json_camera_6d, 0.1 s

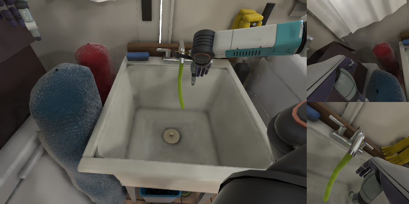R 184 -108 653, 4 71 71, 36 -67 65, 53, tips 15 14 122, 21 81 123, 4 82 123, -13 82 119, -28 83 106. L -288 -177 342, 0 70 71, 65 54 -53, 93, tips 15 10 122, 21 -103 119, 4 -105 123, -13 -106 119, -28 -102 98. Camera 716, 0 -70 -71
{"right": {"position": [0.184, -0.108, 0.653], "rotation": [-0.931, -0.234, 0.280, 0.363, -0.669, 0.649], "gripper": 0.053, "thumb": [0.015, 0.014, 0.122], "index": [0.021, 0.081, 0.123], "middle": [0.004, 0.082, 0.123], "ring": [-0.013, 0.082, 0.119], "little": [-0.028, 0.083, 0.106]}, "left": {"position": [-0.288, -0.177, 0.342], "rotation": [0.757, -0.465, 0.460, 0.654, 0.538, -0.533], "gripper": 0.093, "thumb": [0.015, 0.010, 0.122], "index": [0.021, -0.103, 0.119], "middle": [0.004, -0.105, 0.123], "ring": [-0.013, -0.106, 0.119], "little": [-0.028, -0.102, 0.098]}}

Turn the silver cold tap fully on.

{"right": {"position": [0.200, -0.155, 0.655], "rotation": [-0.944, -0.218, 0.248, 0.329, -0.681, 0.654], "gripper": 0.053, "thumb": [0.015, 0.014, 0.121], "index": [0.021, 0.081, 0.123], "middle": [0.004, 0.082, 0.123], "ring": [-0.012, 0.082, 0.119], "little": [-0.028, 0.084, 0.106]}, "left": {"position": [-0.288, -0.177, 0.342], "rotation": [0.757, -0.464, 0.460, 0.653, 0.538, -0.533], "gripper": 0.093, "thumb": [0.015, 0.010, 0.122], "index": [0.021, -0.103, 0.119], "middle": [0.004, -0.105, 0.123], "ring": [-0.013, -0.106, 0.119], "little": [-0.028, -0.102, 0.098]}}
